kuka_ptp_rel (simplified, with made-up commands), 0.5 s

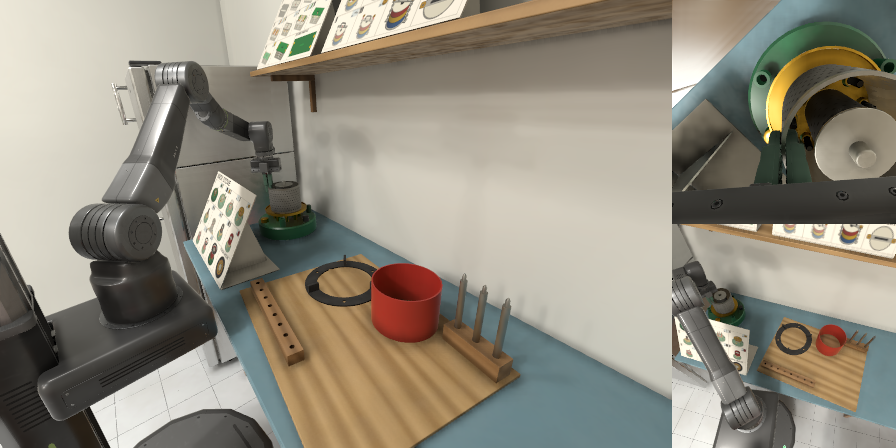R joints -36 55 54 0 71 -8, 624 331 183, 0 0 -100, 70 -72 0, 4. Torso joints 500. Base. Camera -14 -732 520, 63 67 -39, 72 -70 -4

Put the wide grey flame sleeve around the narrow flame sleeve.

PTP_REL {A1 0.07, A2 0.08, A3 -0.09, A4 0.17, A5 0.18, A6 -0.13}
GRIP(14.7)
